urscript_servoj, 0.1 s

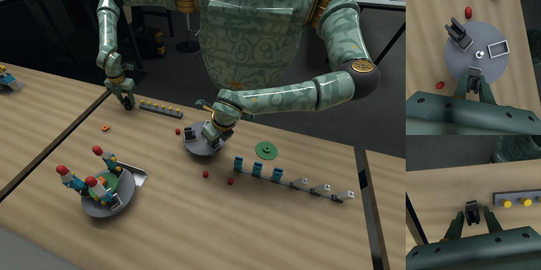R joints 87 87 -110 112 -123 75 -1, 336 -455 36, 0 0 -100, -16 99 0, 44. L joints 87 17 -99 89 116 -81 -26, 441 -3 82, -13 -22 -97, -87 49 0, 23. Torso joints 366. Base. Camera 825 109 615, -58 -23 -79, -35 94 -2
servoj([1.5142, 1.5143, -1.9228, 1.9597, -2.1539, 1.3072, -0.0246]) # right
rq_move(153) # right
servoj([1.5214, 0.2939, -1.7311, 1.5490, 2.0316, -1.4099, -0.4542]) # left
rq_move(202) # left
set_torso([0.366])
set_base([0.000, 0.000, 0.0000])

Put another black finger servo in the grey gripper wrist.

servoj([1.5133, 1.5125, -1.9230, 1.9569, -2.1525, 1.3057, -0.0252]) # right
rq_move(246) # right
servoj([1.5203, 0.2925, -1.7309, 1.5458, 2.0320, -1.4103, -0.4559]) # left
rq_move(139) # left
